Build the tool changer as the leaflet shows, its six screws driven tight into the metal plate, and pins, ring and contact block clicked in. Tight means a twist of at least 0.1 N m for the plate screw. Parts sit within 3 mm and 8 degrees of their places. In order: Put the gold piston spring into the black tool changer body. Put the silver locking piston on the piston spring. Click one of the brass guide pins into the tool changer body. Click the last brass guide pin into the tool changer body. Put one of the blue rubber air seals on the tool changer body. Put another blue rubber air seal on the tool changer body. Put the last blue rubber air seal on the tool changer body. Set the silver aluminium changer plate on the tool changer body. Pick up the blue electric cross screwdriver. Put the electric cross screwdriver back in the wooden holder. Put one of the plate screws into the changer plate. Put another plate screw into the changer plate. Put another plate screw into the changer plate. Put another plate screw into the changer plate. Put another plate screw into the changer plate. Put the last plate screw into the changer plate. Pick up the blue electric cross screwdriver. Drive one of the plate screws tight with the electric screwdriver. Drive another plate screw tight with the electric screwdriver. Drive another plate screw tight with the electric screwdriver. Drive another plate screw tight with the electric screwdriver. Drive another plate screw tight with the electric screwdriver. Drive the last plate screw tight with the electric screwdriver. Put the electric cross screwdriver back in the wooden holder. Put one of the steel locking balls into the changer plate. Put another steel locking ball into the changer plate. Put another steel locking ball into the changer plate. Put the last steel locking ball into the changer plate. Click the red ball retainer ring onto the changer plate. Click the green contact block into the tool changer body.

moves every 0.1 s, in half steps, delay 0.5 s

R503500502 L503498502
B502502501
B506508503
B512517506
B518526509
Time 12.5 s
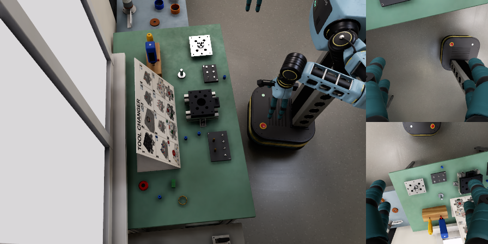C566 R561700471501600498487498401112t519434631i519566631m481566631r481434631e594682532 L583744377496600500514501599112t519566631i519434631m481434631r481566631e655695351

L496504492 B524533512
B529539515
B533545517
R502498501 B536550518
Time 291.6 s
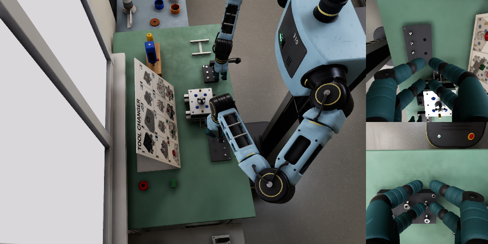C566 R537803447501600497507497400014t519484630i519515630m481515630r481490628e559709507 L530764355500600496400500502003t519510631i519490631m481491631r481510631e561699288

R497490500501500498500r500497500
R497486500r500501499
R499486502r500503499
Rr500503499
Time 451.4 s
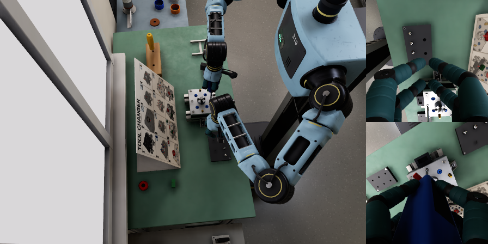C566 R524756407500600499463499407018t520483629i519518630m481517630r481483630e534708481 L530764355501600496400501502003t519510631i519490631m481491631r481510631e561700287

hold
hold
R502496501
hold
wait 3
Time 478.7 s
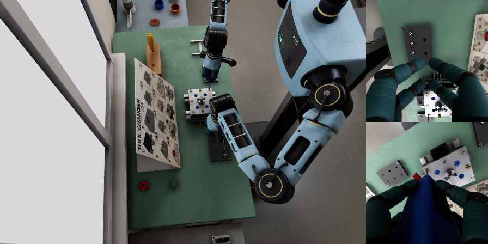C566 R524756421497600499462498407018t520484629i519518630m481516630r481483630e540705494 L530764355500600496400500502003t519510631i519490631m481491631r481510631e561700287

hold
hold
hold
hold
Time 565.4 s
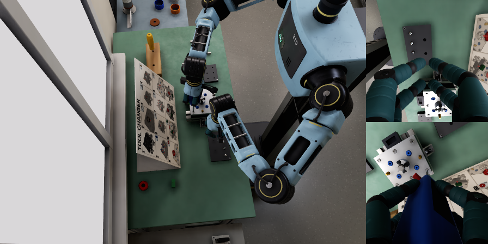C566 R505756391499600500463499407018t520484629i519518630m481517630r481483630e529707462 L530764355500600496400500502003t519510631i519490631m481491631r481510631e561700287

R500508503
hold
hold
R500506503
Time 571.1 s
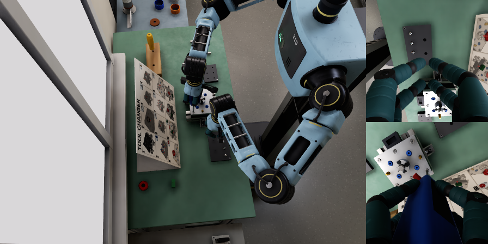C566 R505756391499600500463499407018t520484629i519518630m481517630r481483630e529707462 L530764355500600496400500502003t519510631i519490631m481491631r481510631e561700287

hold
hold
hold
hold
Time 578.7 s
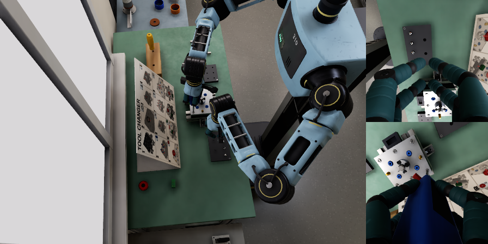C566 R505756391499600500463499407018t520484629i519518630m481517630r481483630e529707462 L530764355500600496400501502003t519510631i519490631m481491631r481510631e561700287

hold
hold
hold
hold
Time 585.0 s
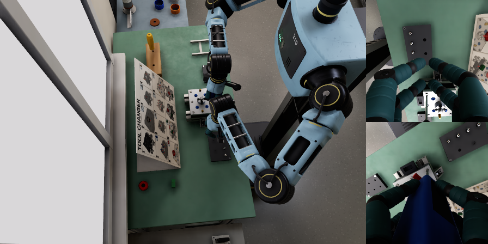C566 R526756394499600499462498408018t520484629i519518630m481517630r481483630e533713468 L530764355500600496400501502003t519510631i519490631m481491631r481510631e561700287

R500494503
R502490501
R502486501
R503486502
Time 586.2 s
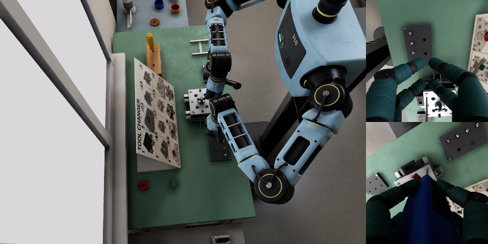C566 R526754394499600499462499408018t520484629i519518630m481517630r481483630e533712468 L530764355500600496400501502003t519510631i519490631m481491631r481510631e561700287

hold
hold
R502496501
hold
R502494501
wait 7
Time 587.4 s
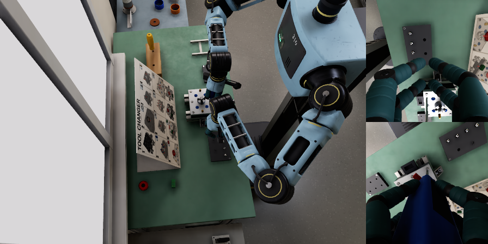C566 R526753394499600499462499408018t520484629i519518630m481517630r481483630e532712468 L530764355500600496400501502003t519510631i519490631m481491631r481510631e561700287

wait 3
R502500501
hold
R503502502
hold
R503500502
R502500501
R502502501
hold
R502500501
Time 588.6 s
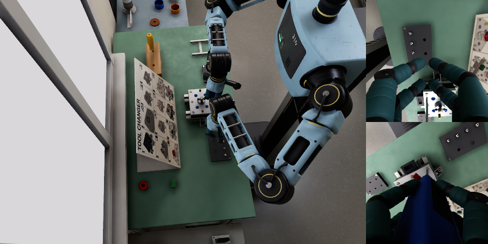C566 R526754394499600499462499408018t520484629i519518630m481517630r481483630e533712468 L530764355500600496400501502003t519510631i519490631m481491631r481510631e561700287

R502500501
R503502502
hold
R503500502
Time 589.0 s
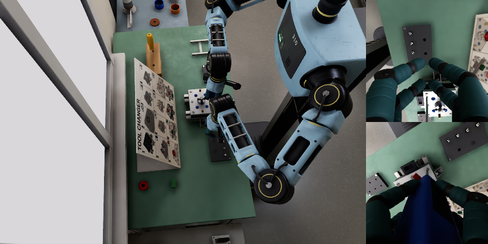C566 R526755394499600499462499408018t520484629i519518630m481517630r481483630e533712468 L530764355500600496400501502003t519510631i519490631m481491631r481510631e561700287

R502500501
R502502501
hold
R502500501
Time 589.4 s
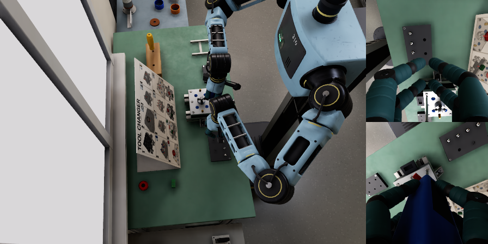C566 R526755394499600499462499408018t520484629i519518630m481517630r481483630e533713468 L530764355500600496400501502003t519510631i519490631m481491631r481510631e561700287

R500500503
hold
hold
R503500502
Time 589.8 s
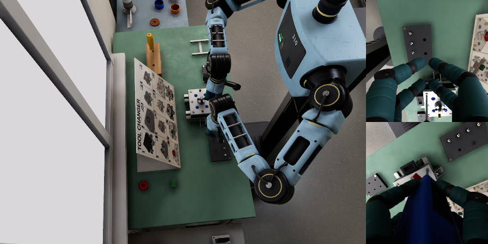C566 R526756394499600499462499408018t520484629i519518630m481517630r481483630e533713468 L530764355500600496400501502003t519510631i519490631m481491631r481510631e561700287

hold
hold
R502498501500500500500
hold
hold
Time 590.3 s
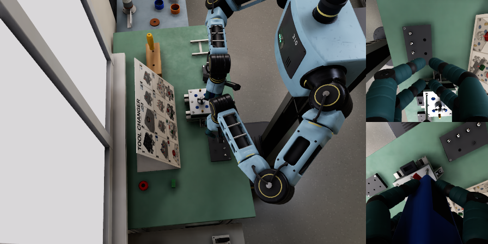C566 R526756394499600499462498408018t520484629i519518630m481517630r481483630e533713468 L530764355500600496400501502003t519510631i519490631m481491631r481510631e561700287

hold
hold
hold
hold
hold
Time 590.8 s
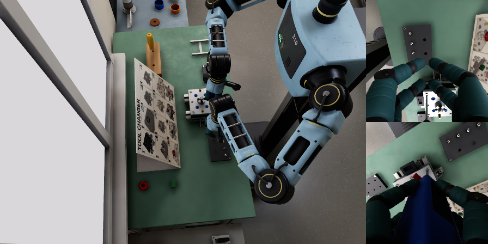C566 R526756394499600499462498408018t520484629i519518630m481517630r481483630e533713468 L530764355500600496400501502003t519510631i519490631m481491631r481510631e561700287

hold
R502500501
hold
hold
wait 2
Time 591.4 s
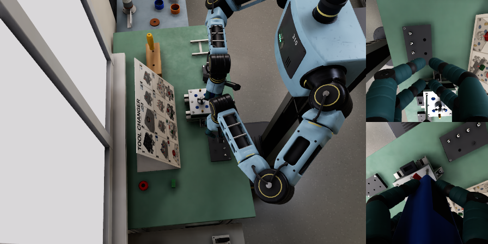C566 R526756394499600499462499408018t520484629i519518630m481517630r481483630e533713468 L530764355500600496400501502003t519510631i519490631m481491631r481510631e561700287

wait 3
R503498502
hold
hold
R502500501
hold
hold
R502496501
hold
R502494501
R502492501
hold
R504494501
hold
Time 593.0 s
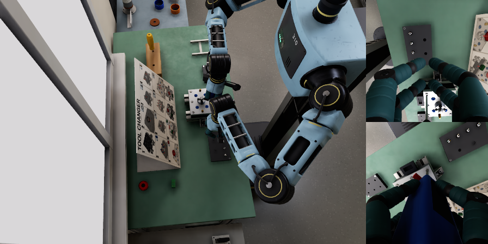C566 R526756394499600499462499408018t520484629i519518630m481517630r481483630e533713468 L530764355500600496400501502003t519510631i519490631m481491631r481510631e561700287

hold
R502496501
hold
hold
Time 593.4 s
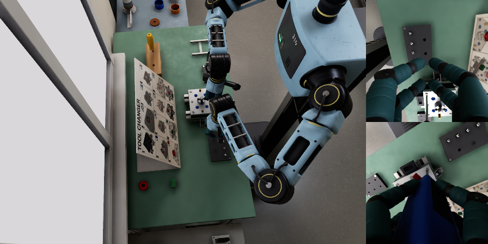C566 R526755394499600499462499408018t520484629i519518630m481517630r481483630e533713468 L530764355500600496400501502003t519510631i519490631m481491631r481510631e561700287

hold
hold
hold
R503498502
hold
hold
R502496504
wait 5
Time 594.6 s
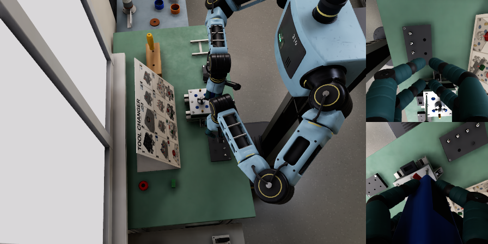C566 R526755394499600499462499408018t520484629i519518630m481517630r481483630e533713468 L530764355500600496400501502003t519510631i519490631m481491631r481510631e561700287

hold
hold
hold
hold
hold
R503496502
hold
hold
R503498502
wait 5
R504498498502500501500
hold
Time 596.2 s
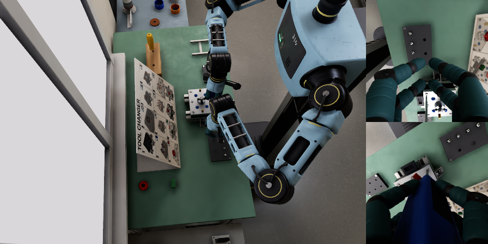C566 R526755394499600499462499408018t520484629i519518630m481517630r481483630e533713468 L530764355500600496400501502003t519510631i519490631m481491631r481510631e561700287

hold
hold
hold
hold
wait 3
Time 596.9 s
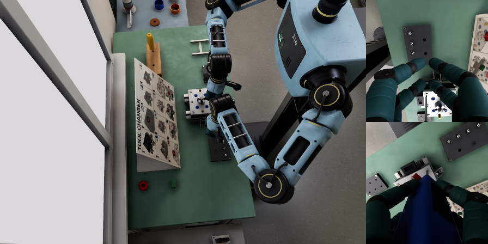C566 R526755394499600499462499408018t520484629i519518630m481517630r481483630e533713467 L530764355500600496400501502003t519510631i519490631m481491631r481510631e561700287

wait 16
R502496501
hold
hold
hold
hold
hold
hold
hold
hold
hold
hold
R503498502
hold
hold
hold
hold
hold
hold
R502498501
R502500501
hold
R503502502
hold
R503502502
hold
R500500500501500498500
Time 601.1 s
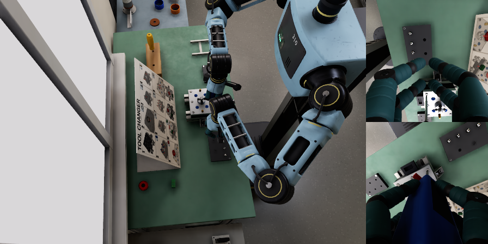C566 R526755394499600500462499408018t520484629i519518630m481517630r481483630e533713467 L530764355500600496400501502003t519510631i519490631m481491631r481510631e561700287

hold
hold
hold
hold
hold
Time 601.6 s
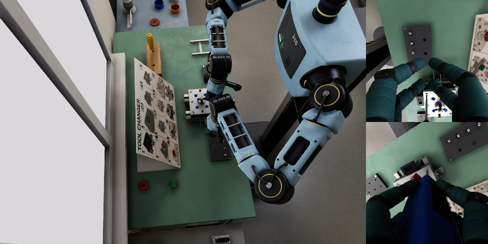C566 R526756394499600499462499408018t520484629i519518630m481517630r481483630e533713467 L530764355500600496400501502003t519510631i519490631m481491631r481510631e561700287

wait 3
R502498501
R502502501
R502504501
R502506501
hold
hold
R500504503
hold
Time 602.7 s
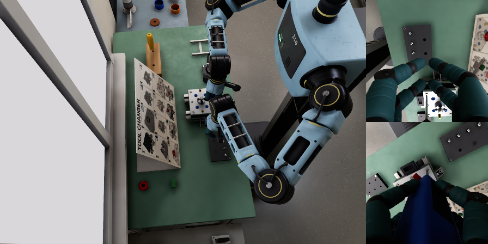C566 R526756393499600500462500408018t520484629i519518630m481517630r481483630e533713467 L530764355500600496400500502003t519510631i519490631m481491631r481510631e561700287

hold
hold
hold
hold
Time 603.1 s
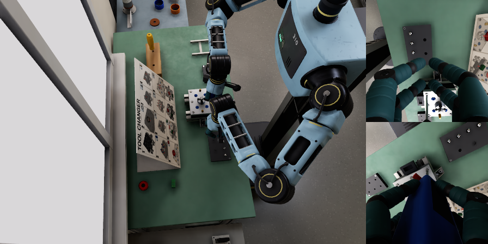C566 R526756393499600500462500408018t520484629i519518630m481517630r481483630e533713467 L530764355500600496400500502003t519510631i519490631m481491631r481510631e561700287

hold
hold
hold
hold
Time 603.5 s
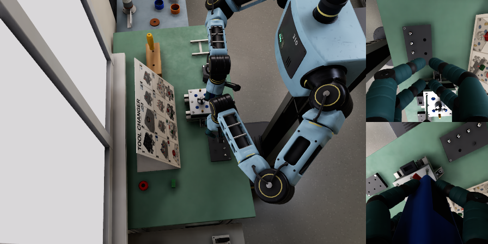C566 R526756393499600500462500407018t520484629i519518630m481517630r481483630e533713467 L530764355500600496400500502003t519510631i519490631m481491631r481510631e561700287

hold
R503504502
hold
R503504502
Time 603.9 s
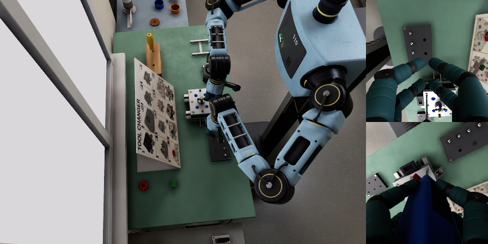C566 R526756393500600500462500407018t520484629i519518630m481517630r481483630e533713467 L530764355500600496400500502003t519510631i519490631m481491631r481510631e561700287

hold
hold
hold
R500502503
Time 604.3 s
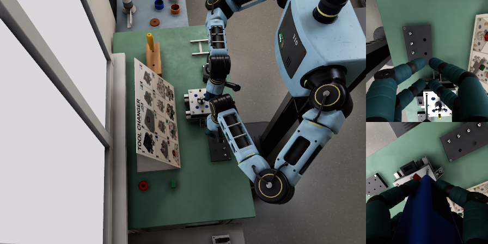C566 R526756393499600500462500407018t520484629i519518630m481517630r481483630e533713467 L530764355500600496400501502003t519510631i519490631m481491631r481510631e561700287

R502498501
hold
R502500501
hold
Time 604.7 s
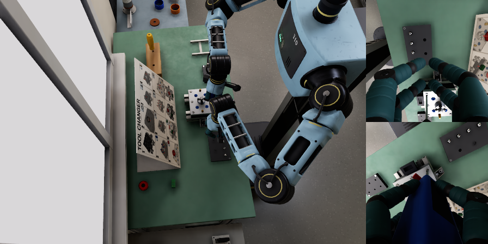C566 R526756393499600500462500407018t520484629i519518630m481517630r481484630e533713467 L530764355500600496400501502003t519510631i519490631m481491631r481510631e561700287

hold
hold
R502502501
hold
